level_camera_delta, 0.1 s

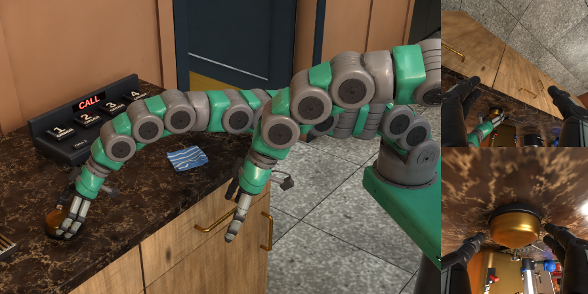R -391 874 1098, -61 77 -20, 32 0 -95, 98, tips 0 -58 146, 12 57 147, -12 57 147. L 16 756 953, -38 93 3, -9 0 -100, 112, tips 0 65 146, 12 -64 147, -12 -64 147. Camera 907, -1 53 85, 100 1 0

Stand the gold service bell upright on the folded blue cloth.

R499502500500500500506t500498499i500503499m500503499 L500500500i500500500m500500500
